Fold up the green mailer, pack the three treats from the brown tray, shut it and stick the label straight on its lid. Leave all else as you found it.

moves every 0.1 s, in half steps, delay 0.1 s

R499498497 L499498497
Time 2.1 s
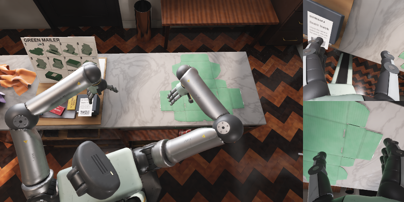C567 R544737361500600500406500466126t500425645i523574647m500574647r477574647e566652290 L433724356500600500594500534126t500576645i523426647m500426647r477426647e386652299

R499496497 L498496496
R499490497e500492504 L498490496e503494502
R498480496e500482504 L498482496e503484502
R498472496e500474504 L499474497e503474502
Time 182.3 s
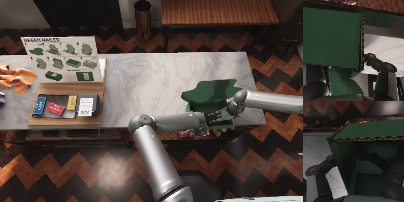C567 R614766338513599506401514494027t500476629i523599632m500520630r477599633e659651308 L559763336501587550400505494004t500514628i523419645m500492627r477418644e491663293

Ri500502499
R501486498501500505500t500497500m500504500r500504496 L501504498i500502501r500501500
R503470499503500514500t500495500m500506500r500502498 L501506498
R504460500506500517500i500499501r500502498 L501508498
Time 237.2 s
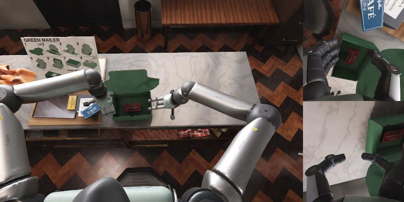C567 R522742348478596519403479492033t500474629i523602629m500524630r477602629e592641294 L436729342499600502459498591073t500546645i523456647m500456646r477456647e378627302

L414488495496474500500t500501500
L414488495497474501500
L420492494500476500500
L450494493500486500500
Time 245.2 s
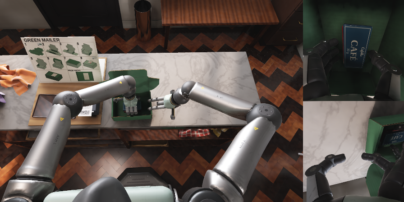C567 R522742348478596519403479492033t500474629i523602629m500524630r477602629e591640294 L470759355500600500494500600070t500545645i523458647m500458646r477458647e424648310

L498420487
L498418492
L500426496
L499454497
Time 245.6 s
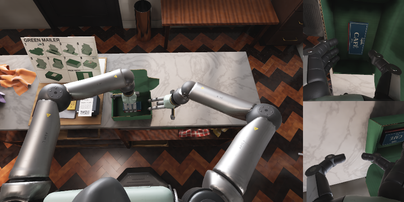C567 R521741348478596519403479491033t500474629i523602629m500524630r477602629e591640294 L471741353500600501494499600070t500545645i523458647m500458646r477458647e418637311

L498484496
hold
hold
hold
hold
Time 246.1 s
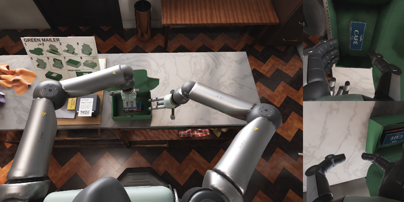C567 R522741348478596519403479491033t500474629i523602629m500524630r477602629e591640294 L471736352500600500494500600070t500545645i523458647m500458646r477458647e417633311

hold
L497498498
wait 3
L461498488
L423496477
L404494473
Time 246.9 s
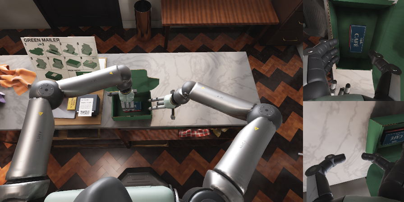C567 R522742349478596519403479492033t500474629i523602629m500524630r477602629e591640294 L465736351499600500494500600070t500545645i523458647m500458646r477458647e414633311

L406494474
L408494475
L413494474
L413494474
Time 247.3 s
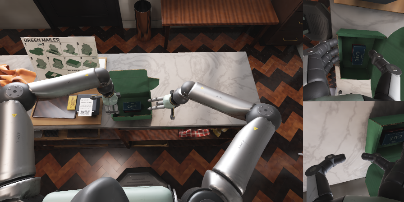C567 R521741348478596519403479491033t500474629i523602629m500524630r477602629e591640294 L445735346500600501494499600070t500545645i523458647m500458646r477458647e393631308

L407494477t500501500i500498500m500498500r500498500e427490470
L404500501t500505500i500494500m500494500r500494500e445490474
L399504528498502499500t500508500i500491500m500491500r500491500
L399506540t500511500i500489500m500489500r500489500
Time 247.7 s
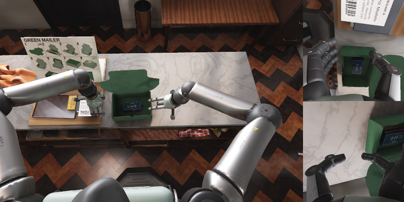C567 R521741348478596519403479492033t500474629i523602629m500524630r477602629e591640294 L425734345500600500494500600074t500547645i523455647m500455647r477455647e377628301

L398504542500502500500t500512500i500488500m500488500r500488500
L396506541t500513500i500488500m500488500r500488500
L399506540502502501500t500511500i500489500m500489500r500489500
L399504540502502501500t500509500
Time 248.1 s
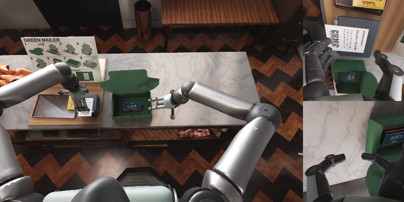C567 R521741349478596519403479492033t500474629i523602629m500524630r477602629e591640294 L402736354500600500495500600101t500559645i523441647m500441647r477441647e370629297

L406502537502502501500
L400516519t500503500
L402526500
L434520493
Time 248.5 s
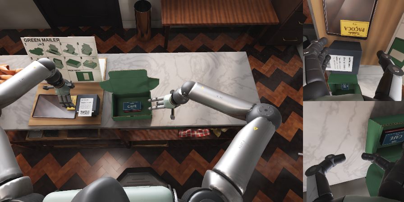C567 R521741349478596519403479492033t500474629i523602629m500524630r477602629e591640294 L380739361500600500497500600112t500566645i523436647m500436647r477436647e367632296

L477504496
hold
hold
hold
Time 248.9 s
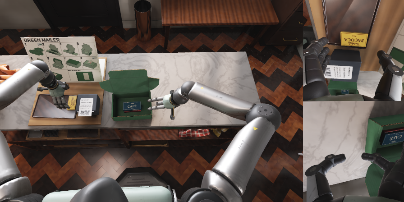C567 R521741348478596519403479492033t500474629i523602629m500524630r477602629e591640294 L375741360500600500497500600113t500566645i523436647m500436647r477436647e365633294

hold
hold
L502498497
hold
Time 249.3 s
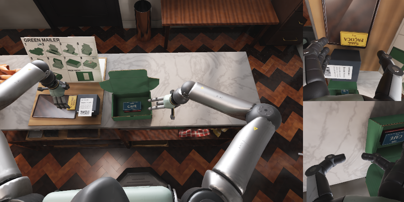C567 R521741348478596519403479492033t500474629i523602629m500524630r477602629e591640294 L375741360500600500497500600113t500566645i523436647m500436647r477436647e365633294

hold
hold
L500528496
L498556492
L495568492
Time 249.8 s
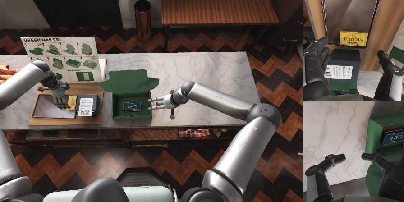C567 R521741348478596519403479491033t500474629i523602629m500524630r477602629e591640294 L375745360500600500497500600113t500566645i523436647m500436647r477436647e366637295

L494562494
L499546495
L500532496
L500524496500500500500
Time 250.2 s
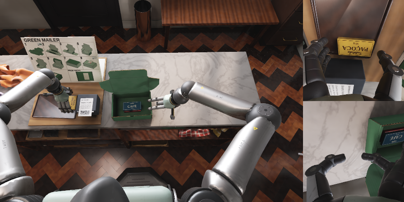C567 R521741349478596519403479492033t500474629i523602629m500524630r477602629e591640294 L374756359500600500497500600113t500566645i523436647m500436647r477436647e368643296

L499522495t500497500m500501500r500501500
L501514491t500494500i500503500m500504500r500504500
L502502485
L502496480m500504500r500504500
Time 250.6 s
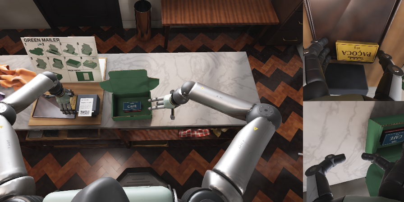C567 R521741348478596519403479492033t500474629i523602629m500524630r477602629e591640294 L374761359500600500497500600110t500565645i523436647m500437647r477437647e369646296

L500498481t500499500i500503499m500503499r500503499
L501502487t500503500i500503500m500503500
L501504494t500498501i500499500m500501500r500501500
L500504496t500488502i500503501m500505501r500504501
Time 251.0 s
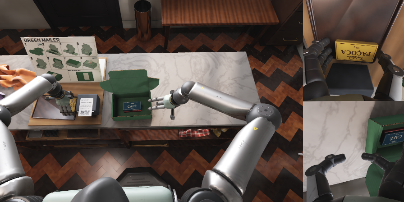C567 R521741348478596519403479491033t500474629i523602629m500524630r477602629e592640294 L375761356500600500497500600104t500563645i523440647m500442646r477442646e366645294

Lt500477501i500510501m500511501r500510501
Lt500477501r500511501
Lt500479501i500509501m500509501r500509501
Lt500481501m500509501r500508501
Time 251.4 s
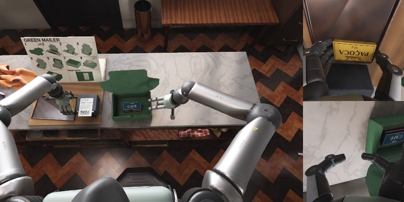C567 R521741348478596519403479492033t500474629i523602629m500524630r477602629e591640294 L375761356500600501497499600091t500555646i523447648m500447647r477447647e366645294

L500500493t500478499i500508500m500512500r500511500
L500486493i500509500r500512500
L497464493t500477499i500510500m500513500r500513500
L495432497t500478499i500510500m500514500
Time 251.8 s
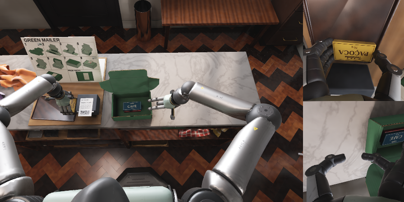C567 R521741348478596519403479492033t500474629i523602629m500524630r477602629e591640294 L375760355500600500497500600089t500554646i523447648m500447647r477447647e364643293

L495408497
L496398500
L498406503
L501444503
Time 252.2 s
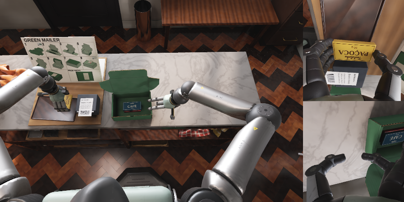C567 R521741348478596519403479491033t500474629i523602629m500524630r477602629e592640294 L373741356500600500497500600089t500554646i523447647m500447647r477447647e360632290

hold
hold
hold
L542498481500480500500
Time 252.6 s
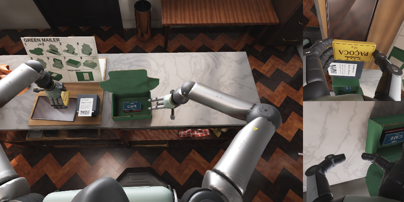C567 R521741348478596519403479492033t500474629i523602629m500524630r477602629e591640294 L373736356500600500497500600089t500554646i523447647m500447647r477447647e360631290

L583498463500460500500
L597494458500454500500
L601492460500452500500
L601492460500450500500
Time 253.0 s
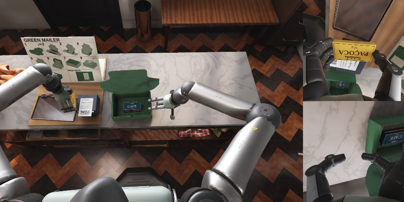C567 R521741348478596519403479491033t500474629i523602629m500524630r477602629e591640294 L387736351500600500474500596089t500554646i523447647m500447647r477447647e359632290

L600494462500452500500e523506521
L596496471500452500500e536504529
L599496482500452500500
L602498486498452499500e558506539
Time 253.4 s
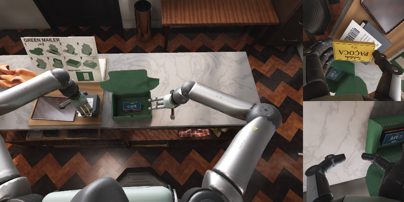C567 R521741348478596519403479492033t500474629i523602629m500524630r477602629e591640294 L409735343500600501440499580089t500554646i523447647m500447647r477447647e364633293

L604496490498452499500e566498542
L601496502500454500500e575498543
L596498518501454498500e583492540
L595502524501454498500e590498537
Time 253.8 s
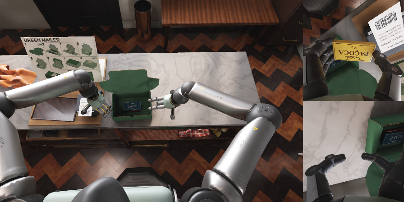C567 R521741349478596519403479491033t500474629i523602629m500524630r477602629e591640294 L432734343499600500416500554089t500554646i523447647m500447647r477447647e378634302

L595500524500456500500
L598504519500454500500e597512528
L596506515500454500500e599506522
L596502515501456498500e597512514
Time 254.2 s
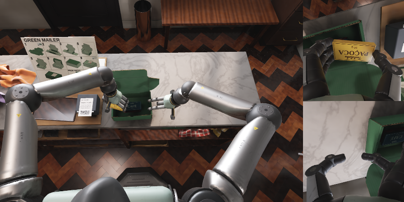C567 R521742348478596519403479492033t500474629i523602629m500524630r477602629e591640294 L453736348500600500402500522089t500554646i523447647m500447647r477447647e398634309

Re495502504 L590502517503458499500
L553530513502474501500e572536504
L516564508500492500500e545542499
L499572509
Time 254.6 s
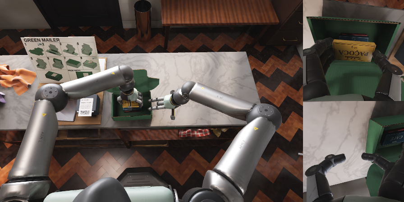C567 R522742348478596519403479492033t500474629i523602629m500524630r477602629e591640294 L471739351499600499400499494089t500554646i523447647m500447647r477447647e417640311

L494570506
L495550504
L497530501
L498522499
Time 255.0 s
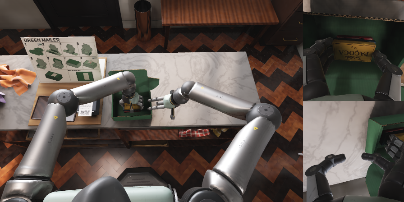C567 R521741349478596519403479491033t500474629i523602629m500524630r477602629e591640294 L471754354500600499400500493089t500554646i523447647m500447647r477447647e422648310

L497518498t500483500i500507500m500510500r500510500
L497512498t500494500i500502500m500503500r500503500
Lt500501500i500499500m500499500r500499500
hold
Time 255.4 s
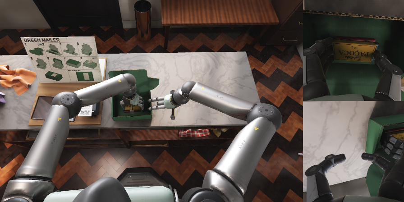C567 R522741348478596519403479492033t500474629i523602629m500524630r477602629e591640294 L471758354500600500400500494090t500555646i523447647m500447647r477447647e423651309

Lt500501500i500499500m500499500r500499500
Li500499500m500499500r500499500
Lt500502500i500497500m500497500r500497500
Lt500508500i500493500m500493500r500493500
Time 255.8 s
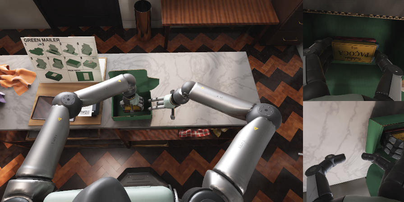C567 R522742349478596519403479492033t500474629i523602629m500524630r477602629e591640294 L471758354500600500400500494094t500557645i523446647m500445647r477445647e423651309

Lt500509500i500492500m500492500r500492500
Lt500506500m500495500r500495500
Li500498500
Li500499499
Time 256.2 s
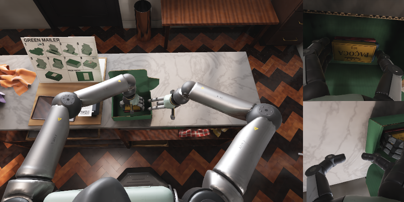C567 R522741348478596519403479491033t500474629i523602629m500524630r477602629e591640294 L471758354500600500400500494108t500564645i523438647m500438647r477438647e423651309

L498492496i500500499
L497468498
L495442497
L487430490
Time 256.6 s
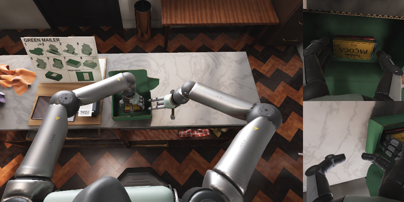C567 R522741349478596519403479492033t500474629i523602629m500524630r477602629e591640294 L471754354500600500400500494108t500564645i523438647m500438647r477438647e422649310

L479430488
L476428486
L479434485e474450501
L487458490e490462501
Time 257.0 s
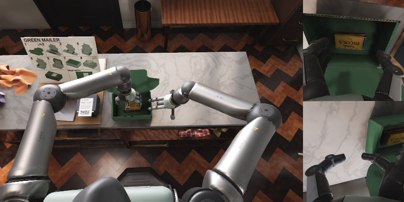C567 R521741348478596519403479491033t500474629i523602629m500524630r477602629e591640294 L467739352500600500400500494109t500565645i523438647m500438647r477438647e413640311

L494484494e502486501
hold
hold
hold
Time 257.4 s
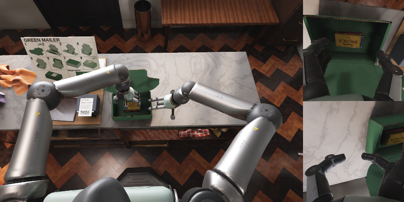C567 R522741348478596519403479492033t500474629i523602629m500524630r477602629e591640294 L466735351500600500400500494109t500565645i523438647m500438647r477438647e411635311

hold
L496498495
L495498497
hold
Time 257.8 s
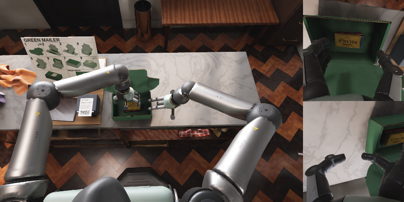C567 R522741348478596519403479491033t500474629i523602629m500524630r477602629e591640294 L466735351500600500400500494109t500565645i523438647m500438647r477438647e411635311

hold
hold
L491470495509534496500t500497500i500503500m500502500r500502500
L487438495519570492500t500493500i500507500m500505500r500505500
L483424494521582489500t500490500i500510500m500509500r500509500
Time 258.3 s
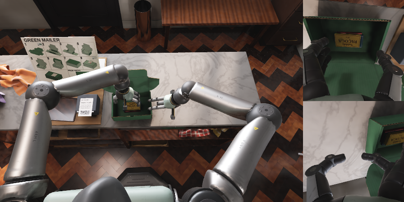C567 R522742349478596519403479492033t500474629i523602629m500524630r477602629e591640294 L466733351501600502400501504108t500564645i523438647m500438647r477438647e408633310

L484428492521582489500t500490499i500511500m500511499r500511499e429442478
L486430496521582489500t500492499i500512500m500511499r500511499e436446475
R494500499t500502500m500498500 L489430498521584489500t500494500i500512500m500511500r500511500e438452472
R469508500502498504500t500502499m500497499 L488428500519582488500t500495500i500512500m500511500r500511500
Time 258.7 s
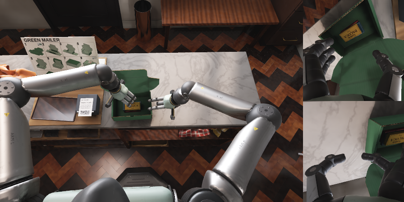C567 R521741348478596519403479491033t500474629i523602629m500524630r477602629e591640294 L463717351514598514422502562087t500554645i523450646m500449646r477449646e393619306

R441514504505496510500t500505498i500499502m500493497r500498502 L485428498520582491500t500494500i500512500m500511500r500511500
R430514507506494513500t500501500i500501500m500499500r500500499 L483430497521584489500t500492500i500512500m500512500r500512500
R431512506506494513500t500503499i500498502m500495499r500499501 L486434501518578490500t500491500i500512500m500512500r500512500
R431510503506496513500t500499501i500500499m500503502r500501499 L497440528511548493500t500490500i500506500m500512500r500512500e502470489
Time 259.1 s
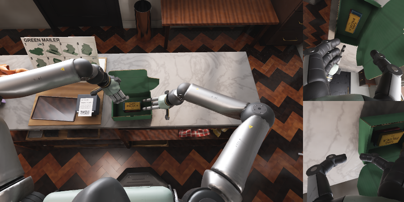C567 R511744350472594521404474488025t500477628i523603629m500520629r477602630e588643297 L461702351531594514473494596069t500549645i523464647m500462646r477461646e379611299

R438510502505496510500i500500499r500503497 L514450558t500490500i500505500m500505500r500505500e544478512
R466506503503498507500i500502499r500502498 L528456570502502501500t500490500i500504500m500505500r500505500
R491500499r500502498 L527466575t500489500
Rr500503497 L514492585t500498500i500501500m500502500r500502500
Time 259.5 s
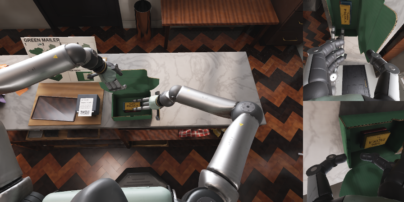C567 R499746351465591523407467485028t500476629i523603629m500522631r477600631e583648300 L464689364537592512494490599047t500537645i523472647m500472646r477471646e389606300

R500502496 L498522590t500490498i500506499m500507499r500507499
R497524498 L492540556t500498500i500501500m500501500r500501500
R492546498e480520509 L493546515t500495500
R493554496 L494548494t500493499i500502500m500502500r500502500
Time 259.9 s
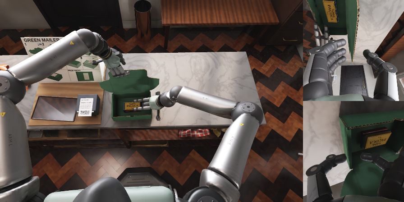C567 R499749351464590523407467485029t500476629i523603629m500522631r477600631e583649300 L464693379536593511494490599037t500531644i523476646m500476646r477476646e398610305

R497552498t500502500m500498500r500502498 L495546490t500499500i500501500m500501500r500501500
R499532497t500505500m500495500 L498530492t500497500i500504500m500504500r500504500
Lt500496500i500504500m500504500r500504500
R501498498t500504500m500495500 Li500504500
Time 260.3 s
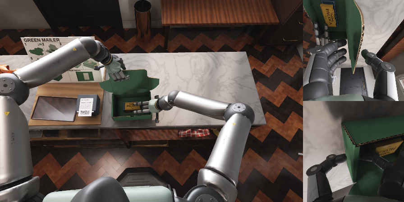C567 R498759351464590523407467485026t500477629i523603629m500521631r477600632e579654301 L464703378536592512494489599033t500527644i523476646m500477646r477476646e397615306

Rt500503500m500495500 Lt500496500i500504500m500504500r500504500
Rm500495500 L498498496t500496500i500504500m500504500r500504500
Rt500503500m500495500 Lt500496500i500504500m500504500r500504500
Rt500503500m500495500 Lt500496500i500504500m500504500r500504500
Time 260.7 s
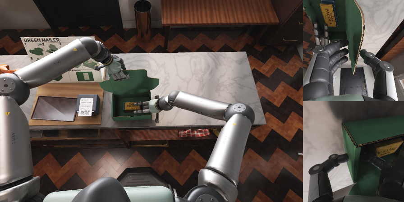C567 R498759351464590523407467485016t500481629i523603629m500515631r477600632e580654301 L464703378536592512494489599024t500523644i523481646m500481646r477481646e397616306

Rt500499500m500495500 Lt500496500i500504500m500504500r500504500
Rm500495500 Lt500496500i500504500m500504500r500504500
Rm500495500 Lt500496500i500504500m500504500r500504500
Rm500495500 Lt500496500i500504500m500504500r500504500
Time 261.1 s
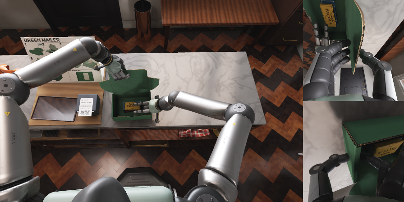C567 R498759351464590523407467485010t500482629i523603629m500510631r477600632e580654301 L464703378536592512494489599015t500519644i523486646m500486646r477485646e397616306

Rt500504498i500499501m500495497 Lt500496500i500504500m500504500r500504500
Rt500511495i500495504m500488491r500499500 Lt500496500i500504500m500504500r500504500
Rt500516491i500494505m500481484r500497503 Lt500496500i500504500m500504500r500504500
Rt500516490i500494505m500479483r500494504 Lt500496500i500505500m500504500r500504500
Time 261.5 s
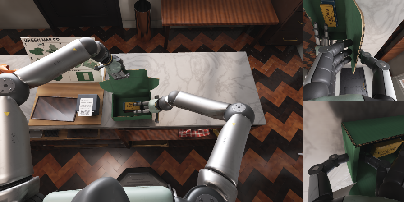C567 R498759351464590523407467485008t500482629i523602630m500507630r477599632e579654301 L464703378536592512494489599007t500515644i523490646m500490646r477490646e397616306

Rt500517491i500494505m500477483r500495504 Lt500496500i500505500m500504500r500504500
Ri500494505r500495504 Lt500499500i500501500m500501500r500500499
Ri500493505r500493504 Lt500490496i500505497m500504498r500504498
Rt500516490i500493505m500477482r500496503 Lt500481490i500510495m500508496r500508496
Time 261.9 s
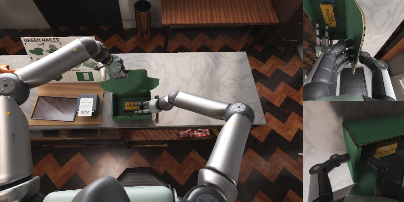C567 R498759351465591523407468485006t500484629i523595636m500507631r477593637e579654301 L464703378536592512494489599002t500513645i523492647m500493647r477494646e397615306

Rr500497502 Lt500476486i500513493m500512494r500511495
Ri500496503r500495503 Lt500478487
Rr500498501 Li500515493m500513494r500510495
Ri500499500 Li500514494
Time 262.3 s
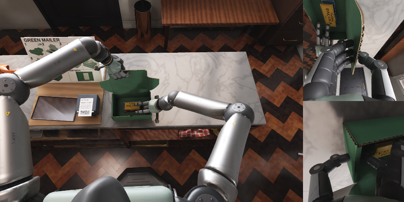C567 R498759351465591523407468485006t500484629i523588640m500508631r477588641e579654301 L464703378536592512494490599000t500510644i523493646m500494646r477495645e397616306

Ri500501499r500499501
Lr500510496
hold
Rr500502498
